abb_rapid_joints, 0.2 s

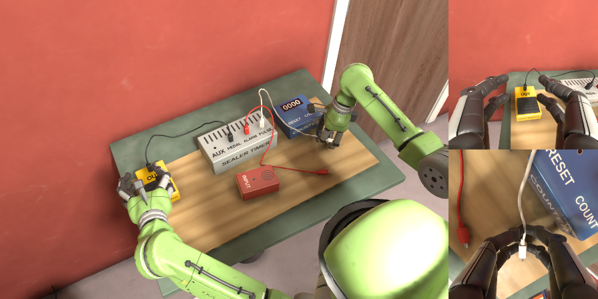R joints 1 -11 71 40 46 -114 73, 546 -164 32, 11 15 -98, 82 -57 0, 0, tips 18 0 146, 18 6 146, -18 10 146, -18 -13 146. L joints 40 -30 62 80 73 -72 58, 572 376 210, 94 -13 -32, -14 -99 0, 49, tips 18 33 147, 18 -32 147, -18 -33 147, -18 32 147. Torso joints 739. Base. Camera 25 379 956, 56 -23 -80, -47 -88 -8
T_ROB_R: MoveAbsJ [0.6,-11.3,71.0,39.6,46.1,-113.9,72.9], vmax, fine, tool0;
T_ROB_R: g_MoveTo 0.0;
T_ROB_R: Set_thumb [18.5,-0.4,145.9];
T_ROB_R: Set_index [18.4,6.1,146.2];
T_ROB_R: Set_middle [-18.4,10.4,145.5];
T_ROB_R: Set_ring [-18.4,-12.9,145.5];
T_ROB_L: MoveAbsJ [39.7,-30.4,61.6,79.8,73.1,-71.8,58.0], vmax, fine, tool0;
T_ROB_L: g_MoveTo 49.2;
T_ROB_L: Set_thumb [18.5,32.8,147.0];
T_ROB_L: Set_index [18.4,-32.5,147.3];
T_ROB_L: Set_middle [-18.4,-32.7,146.9];
T_ROB_L: Set_ring [-18.4,32.4,147.0];
Set_torso [739.0];
Set_base [0.0,0.0,0.0];

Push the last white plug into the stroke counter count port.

T_ROB_R: MoveAbsJ [1.5,-13.8,74.8,41.3,48.4,-115.1,74.1], vmax, fine, tool0;
T_ROB_R: Set_thumb [18.1,27.1,126.4];
T_ROB_R: Set_index [18.4,-33.6,117.2];
T_ROB_R: Set_middle [-18.4,-27.4,119.9];
T_ROB_R: Set_ring [-18.4,25.1,120.9];
T_ROB_L: MoveAbsJ [39.7,-30.5,61.7,79.9,73.1,-71.9,58.0], vmax, fine, tool0;
T_ROB_L: g_MoveTo 49.6;
T_ROB_L: Set_thumb [18.5,32.9,147.0];
T_ROB_L: Set_index [18.4,-32.8,147.3];
T_ROB_L: Set_middle [-18.4,-33.0,147.0];
T_ROB_L: Set_ring [-18.4,32.7,147.1];
Set_base [0.1,0.0,0.0];
